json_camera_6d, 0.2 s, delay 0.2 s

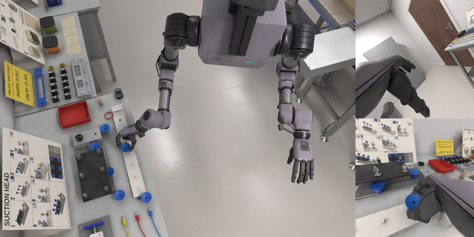R -252 140 1372, -18 85 50, -94 -29 16, 36, tips 15 22 124, 23 73 125, 5 72 125, -11 40 64, -27 38 58. L 476 216 1178, -7 86 50, 10 -49 87, 96, tips 15 12 123, 26 -105 124, 5 -106 125, -16 -106 122, -40 -102 103. Base. Camera 1306, 1 -50 -87
{"right": {"position": [-0.252, 0.140, 1.372], "rotation": [-0.281, 0.443, -0.851, -0.943, -0.291, 0.160], "gripper": 0.036, "thumb": [0.015, 0.022, 0.124], "index": [0.023, 0.073, 0.125], "middle": [0.005, 0.072, 0.125], "ring": [-0.011, 0.040, 0.064], "little": [-0.027, 0.038, 0.058]}, "left": {"position": [0.476, 0.216, 1.178], "rotation": [-0.993, -0.108, 0.049, 0.097, -0.492, 0.865], "gripper": 0.096, "thumb": [0.015, 0.012, 0.123], "index": [0.026, -0.105, 0.124], "middle": [0.005, -0.106, 0.125], "ring": [-0.016, -0.106, 0.122], "little": [-0.040, -0.102, 0.103]}, "base": [0.000, 0.000, 0.000]}

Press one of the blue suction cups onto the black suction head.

{"right": {"position": [-0.252, 0.140, 1.372], "rotation": [-0.281, 0.443, -0.851, -0.943, -0.291, 0.160], "gripper": 0.021, "thumb": [0.018, 0.051, 0.115], "index": [0.022, 0.057, 0.121], "middle": [0.005, 0.056, 0.120], "ring": [-0.011, 0.040, 0.059], "little": [-0.027, 0.038, 0.055]}, "left": {"position": [0.476, 0.216, 1.178], "rotation": [-0.993, -0.108, 0.049, 0.096, -0.492, 0.865], "gripper": 0.096, "thumb": [0.015, 0.012, 0.123], "index": [0.026, -0.105, 0.124], "middle": [0.005, -0.106, 0.125], "ring": [-0.016, -0.106, 0.122], "little": [-0.040, -0.102, 0.103]}, "base": [0.000, 0.000, 0.000]}
